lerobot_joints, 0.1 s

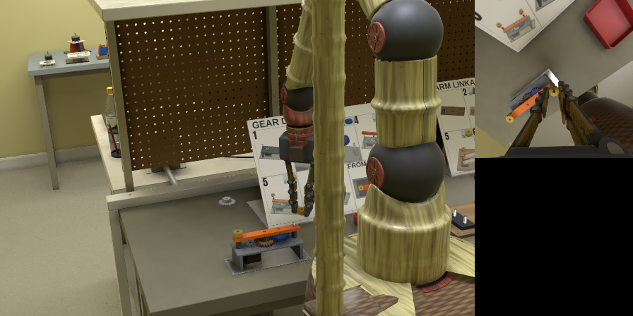R joints 5 4 34 114 1 29 -142, 449 -34 130, -1 1 -100, -69 -72 0, 20. Torso joints 245. Base. Camera -763 663 783, 86 -38 -35, -42 -91 -5
{"j1.pos": 5.1, "j2.pos": 3.8, "j3.pos": 33.6, "j4.pos": 113.8, "j5.pos": 0.8, "j6.pos": 29.0, "j7.pos": -141.8, "grip.pos": 15, "t1.pos": 244.6, "forward.pos": 0.0, "left.pos": 0.0, "turn_left.pos": 0.0}

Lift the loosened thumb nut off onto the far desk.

{"j1.pos": 8.3, "j2.pos": 3.9, "j3.pos": 33.7, "j4.pos": 113.6, "j5.pos": 0.0, "j6.pos": 29.2, "j7.pos": -118.7, "grip.pos": 8, "t1.pos": 244.6, "forward.pos": 0.0, "left.pos": 0.2, "turn_left.pos": 0.0}
